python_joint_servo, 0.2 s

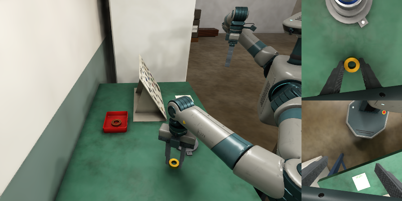R joints 118 38 -68 130 -47 103 -78, 339 -155 273, 0 0 -100, 0 100 0, 128. L joints 116 86 -110 118 94 -94 126, 436 518 41, 0 0 -100, -100 -7 0, 41. Torso joints 605. Base. Camera 321 998 616, 36 -78 -51, -90 -43 1
right.servo_j([2.056, 0.659, -1.183, 2.276, -0.816, 1.790, -1.359])
right.gripper.move(0.128)
left.servo_j([2.017, 1.503, -1.921, 2.058, 1.637, -1.635, 2.197])
left.gripper.move(0.041)
torso.move(0.605)
base.move(0.000, 0.000, 0.000)

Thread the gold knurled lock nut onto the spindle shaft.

left.servo_j([2.048, 1.492, -1.876, 2.047, 1.679, -1.701, 2.201])
left.gripper.move(0.031)
base.move(0.000, 0.000, -0.001)
